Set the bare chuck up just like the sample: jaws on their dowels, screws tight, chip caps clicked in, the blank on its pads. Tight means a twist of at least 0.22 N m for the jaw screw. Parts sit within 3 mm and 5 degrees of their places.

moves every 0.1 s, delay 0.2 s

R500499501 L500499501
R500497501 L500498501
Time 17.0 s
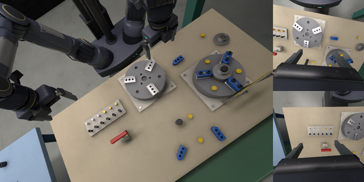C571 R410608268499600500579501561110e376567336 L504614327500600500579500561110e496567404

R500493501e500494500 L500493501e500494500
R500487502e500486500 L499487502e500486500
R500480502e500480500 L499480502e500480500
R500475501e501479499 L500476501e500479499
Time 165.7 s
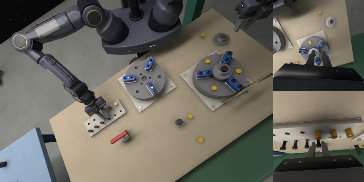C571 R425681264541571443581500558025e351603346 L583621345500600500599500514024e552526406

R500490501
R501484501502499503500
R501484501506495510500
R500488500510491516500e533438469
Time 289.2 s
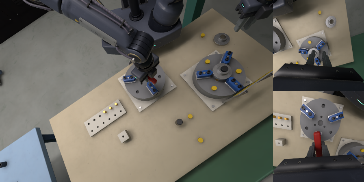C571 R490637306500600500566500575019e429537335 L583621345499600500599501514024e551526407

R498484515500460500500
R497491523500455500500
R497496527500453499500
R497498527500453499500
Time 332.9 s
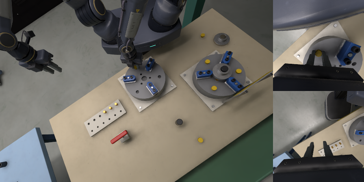C571 R381621316500600500599500514031e398527383 L468671338501600499598499480022e502543347

L500508502
hold
hold
hold
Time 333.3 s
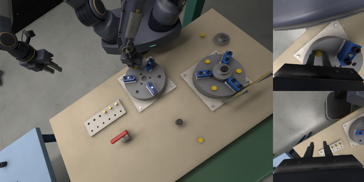C571 R381621316500600500599500514031e398527383 L468672338501600499598499480022e502543347

L501500501500500500500
hold
hold
hold
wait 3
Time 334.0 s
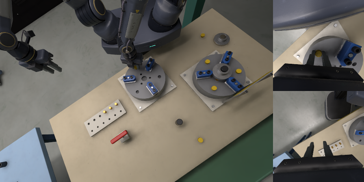C571 R381621316500600500599500514031e398527384 L468672338501600499598499480022e502543347

hold
L501499501500500500510
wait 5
L500498501
L500491502500500501500
L501481501
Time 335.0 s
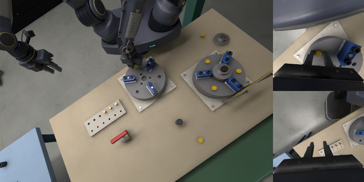C571 R381621316500600500599500514031e398527384 L468672338501600499598499480032e502543347

L507470494499499501500
L515466484498499500515
L525474472497499500500
L532485462497499500500
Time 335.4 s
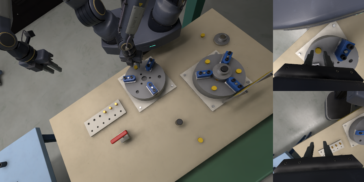C571 R381621316500600500599500514031e398527384 L470663336499600499598500481032e512537351

L536493458497499500500
L536495457497499500500
L537495458496499500500
L536496458496499501500
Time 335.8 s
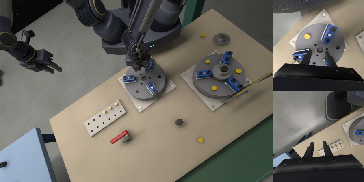C571 R381621316500600500599500514031e398527383 L483657320499600494598500482047e525537349

L536497458496499501500
L536499458497499500500
L536501458496499500500
L536503458496499500500
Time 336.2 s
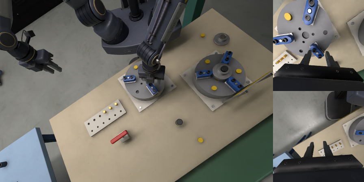C571 R381621316500600500599500513031e398527384 L498655302498599490599500483047e535540346

L536506459496499501500
L536510458497499501500
L535511459497499500500e519523483
L535511459496499500500
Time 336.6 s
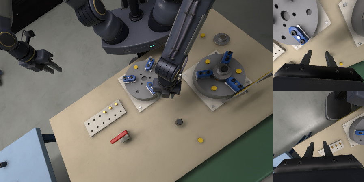C571 R381621316500600500599500514031e398527384 L512658284498599485599500485047e543546340

L535511459496499500500
L535512458496499501500
L534512459496499501500
L534513460496499501500
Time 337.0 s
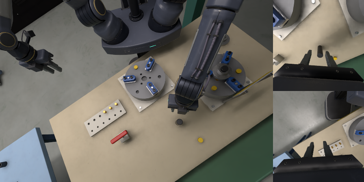C571 R381621316500600500599500514031e398527384 L527663266498598481599500486047e551557333

L534518460496499500500
L532523463496499500500
L527525468496499500500
L523522473497499501500
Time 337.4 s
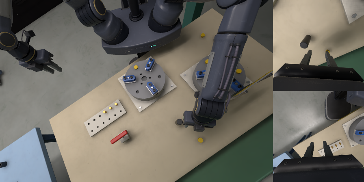C571 R381621316500600500599500514031e398527384 L541670249497597476599500487047e556572326

L516517480
L511511487498500500500
L504504494
hold
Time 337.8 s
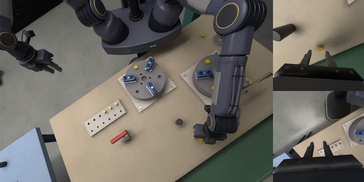C571 R381621316500600500599500514031e398527384 L550678238496596474599501488047e557585322

L500499500
hold
hold
L499500499
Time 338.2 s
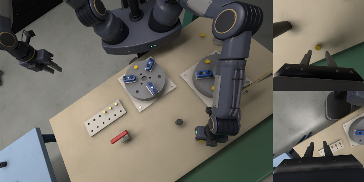C571 R381621316500600500599500514031e398527384 L551679237496596473599500488047e557585322

L498502497
L497507497500499500500
L498511498
L499515499
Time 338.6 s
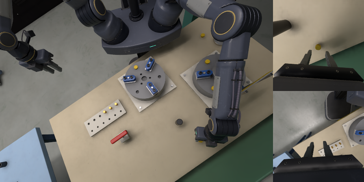C571 R381621316500600500599500513031e398527384 L550680236496596473599500488047e556587321

L500516500
L500513501
L501507501499500500500
L501503502
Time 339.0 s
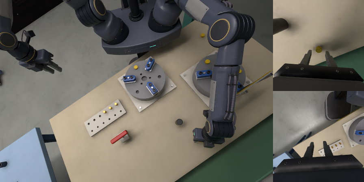C571 R381621316500600500599500514031e398527384 L550686235497596473599500489047e555592320

hold
L500499501
hold
L500499501500500500460
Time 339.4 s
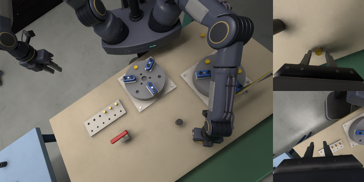C571 R381621316500600500599500513031e398527384 L550688235497596472599500489047e556592320

L500499501500500500460
L500499501500500500460
L500499501500500500460
L500500501500500500469
hold
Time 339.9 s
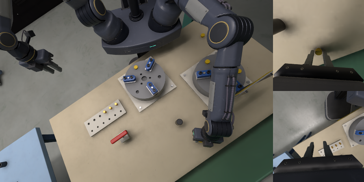C571 R381621316500600500599500513031e398527384 L550688235497596472599500489023e556592320

L500498501
L500488501
L498476502
L490466509500501500500
L481463517
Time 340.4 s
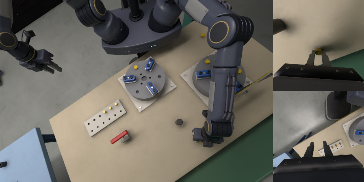C571 R381621316500600500599500514031e398527384 L550685235497596472599500489022e556589320

L471465524500501500500
L465471529500501500500e493460514
L461475531
L461478532501502500500
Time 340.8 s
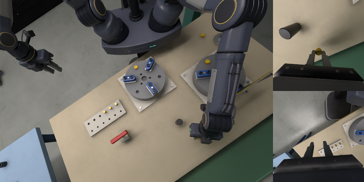C571 R381621316500600500599500513031e398527384 L540671243497596472599500488022e554571326

L460484533
L459491534
L457495536500501500500
L457496536500502500500
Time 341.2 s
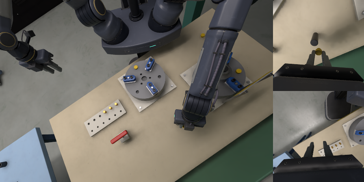C571 R381621316500600500599500513031e398527384 L524663256496596472599500486022e546558331

L456496536
L458496534
L457496536500501500500
L457496536500502500500
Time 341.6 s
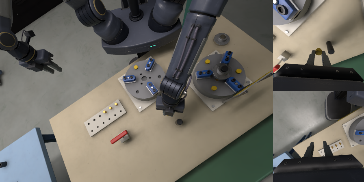C571 R381621316500600500599500513031e398527384 L506662270496596472599500484022e534549336

L457496536
L457496535
L458496535501501500500
L459498534501502500500
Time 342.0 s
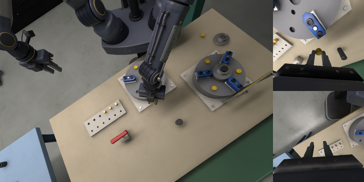C571 R381621316500600500599500513031e398527384 L488660285496596472598500482022e520543342

L467507528
L476515521500501501500
L488519511
L496516504
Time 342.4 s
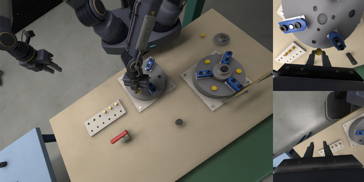C571 R381621316500600500599500513031e398527384 L472662298495596473598499481022e507542346

L500509502
hold
hold
hold
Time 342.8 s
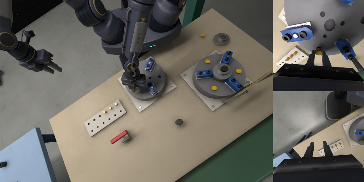C571 R381621316500600500599500514031e398527384 L470668299494596473598500480022e503545344

L501500500
L502500500
L502501501
L502502501
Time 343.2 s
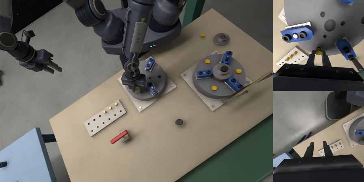C571 R381621316500600500599500514031e398527384 L470668299494596473598500480022e503545344

L501504501
L501504501
L501505501
L501505501
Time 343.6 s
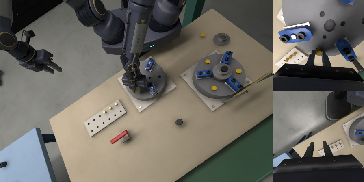C571 R381621316500600500599500513031e398527384 L470669299494596473598500480022e502546344

L501505501
L501504501
L501506502
L501508502
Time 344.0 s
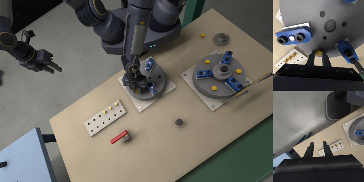C571 R381621316500600500599500514031e398527384 L470671299494596473598500480022e501546343

L502509502
hold
hold
hold
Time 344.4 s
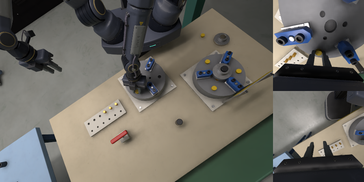C571 R381621316500600500599500513031e398527383 L470671299494596472598500480023e500547344

L501499500500500500500
hold
hold
hold
L501499501
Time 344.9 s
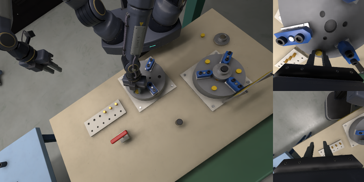C571 R381621316500600500599500513031e398527384 L470671299494596472598501480022e500547344

hold
hold
hold
L501499501500500500510
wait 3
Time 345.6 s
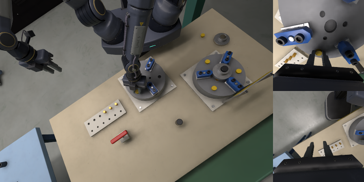C571 R381621316500600500599500514031e398527384 L470671299494596473598501480022e500547343

hold
hold
L500498501
L501491502500500499500
L503482501
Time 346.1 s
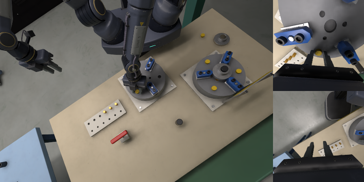C571 R381621316500600500599500514031e398527384 L470671299494596472598501480032e500547344

L511471501
L522466500501501500515
L537469499501502500500
L549479500502502499500
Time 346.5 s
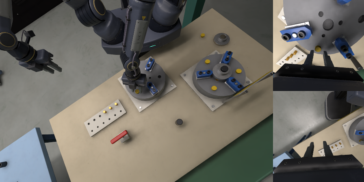C571 R381621316500600500599500514031e398527384 L473662299495596472598500480032e510540347

L554490501
L555497503501501500500
L557500506501502500500
L556500509501502499500
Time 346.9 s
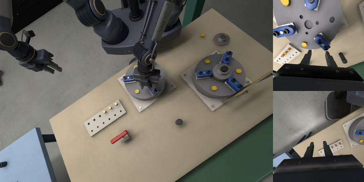C571 R381621316500600500599500514031e398527384 L493655299495597475597500478047e529536351

L555499513501502499500
L553499516502502499500
L553499519
L553500522501501499500
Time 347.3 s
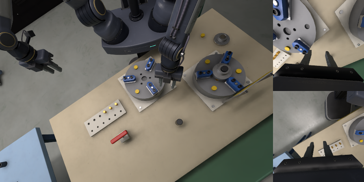C571 R381621316500600500599500514031e398527384 L516655302494597476597499474047e545535357

L549500527501501500500
L546499531502502500500
L544499535
L541500538501502499500
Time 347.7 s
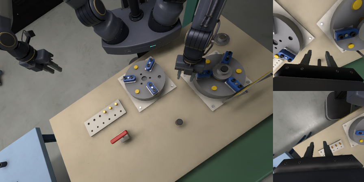C571 R381621316500600500599500514031e398527384 L537655312494597478596500473047e558534369

L538500542501502499500
L535500545502502499500
L530500548
L526500550501501499500
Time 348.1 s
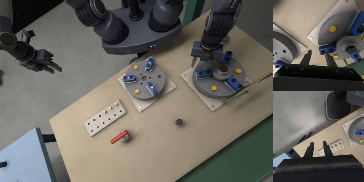C571 R381621316500600500599500514031e398527383 L554655328494598480595499470047e563532384

L523500553501502499500
L520503553502502499500
L516511552502502500500
L513519550502502500500
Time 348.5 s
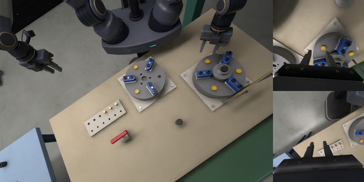C571 R381621316500600500599500514031e398527383 L565655349495598481595499468047e560529397

L510526548502502499500
L508528547502502499500
L506527544501502500500
L506525542501502500500
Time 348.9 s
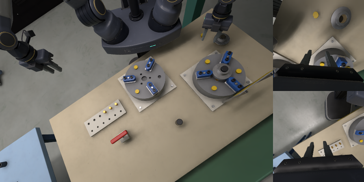C571 R381621316500600500599500513031e398527383 L570663367495598483594499466047e563530397

L504523540501502499500
L502522540502502499500
L501519534
L501513524
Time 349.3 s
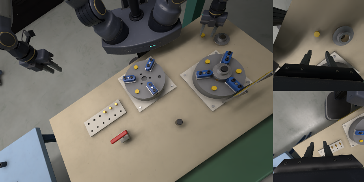C571 R381621316500600500599500514031e398527383 L572675386495599485593500463047e578541408

L501507514
hold
hold
hold
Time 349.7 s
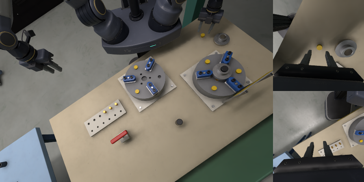C571 R381621316500600500599500513031e398527383 L573680395495599486593500463047e581545414

hold
L499500500
hold
L499500500500501500500
hold
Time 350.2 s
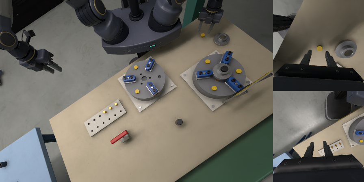C571 R381621316500600500599500514031e398527383 L573680395495599486593500463047e581544413

hold
L502507499500499500500
L503514497501499500500
L502517498
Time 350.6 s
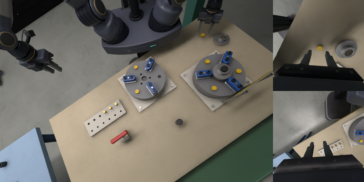C571 R381621316500600500599500514031e398527384 L573681394495599486593500463047e583546413

L501516499
L500512501
L500507501
L500503500
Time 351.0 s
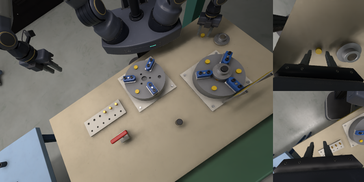C571 R381621316500600500599500514031e398527383 L573687394495599487593500463047e590553412

hold
hold
hold
L500500501500500500460
